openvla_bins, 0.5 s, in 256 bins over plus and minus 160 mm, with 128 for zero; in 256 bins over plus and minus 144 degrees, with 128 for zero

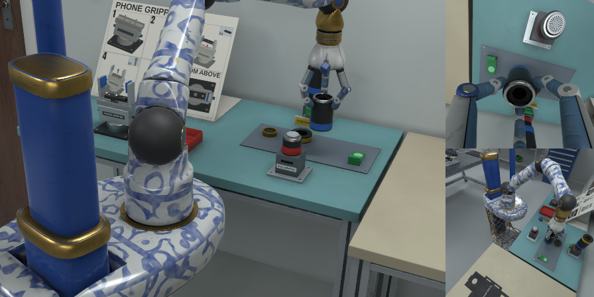R 246 -117 1604, -1 89 45, -76 -30 58, 50, tips 0 -33 146, 29 16 146, -29 16 147. Base. Camera 1619, 2 -89 -45

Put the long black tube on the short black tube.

75 129 59 128 116 122 64 128 128 128 128 128 128 128 128 128 128 128 128
